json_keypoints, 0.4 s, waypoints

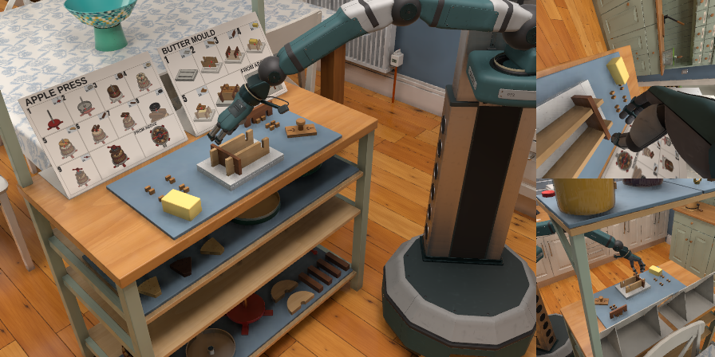R 223 -782 139, -40 -40 -82, 79 -60 -9, 30, tips 15 24 124, 21 69 126, 4 69 125. Base. Camera 1541 -466 961, -80 -12 -59, -12 99 -4
{"arm": {"points": [271.3, -733.1, 237.7, 203.8, -766.7, 141.1, 243.2, -796.6, 136.8], "thumb": [14.7, 24.5, 124.1], "index": [21.2, 69.1, 125.7], "middle": [3.7, 68.9, 125.3]}, "base": [0.0, 0.0, 0.000]}

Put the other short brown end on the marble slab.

{"arm": {"points": [124.0, -729.0, 236.1, 54.0, -750.3, 137.8, 85.7, -788.8, 136.2], "thumb": [14.8, 24.3, 123.9], "index": [21.2, 69.9, 125.0], "middle": [3.7, 69.1, 125.4]}}
